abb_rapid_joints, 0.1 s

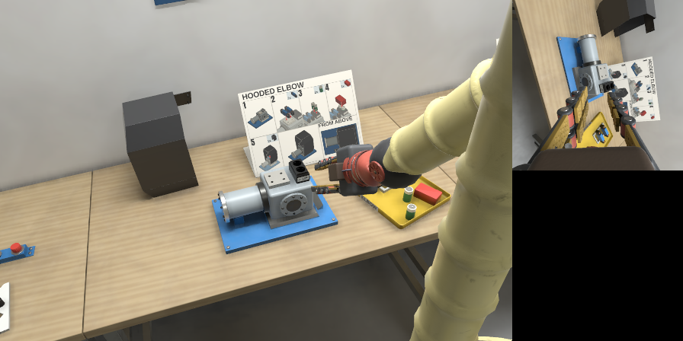R joints -31 -20 42 122 -2 -13 -72, 486 273 357, 64 39 -67, 69 9 72, 34. Torso joints 382. Base. Camera -212 300 969, 76 13 -64, 10 -99 -9
MoveAbsJ [-30.5,-19.8,41.8,122.3,-2.3,-12.6,-71.9], vmax, fine, tool0;
g_MoveTo 33.9;
Set_torso [381.7];
Set_base [0.0,0.0,0.0];

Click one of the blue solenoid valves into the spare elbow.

MoveAbsJ [-26.5,-13.7,39.8,115.6,2.3,-3.9,-63.7], vmax, fine, tool0;
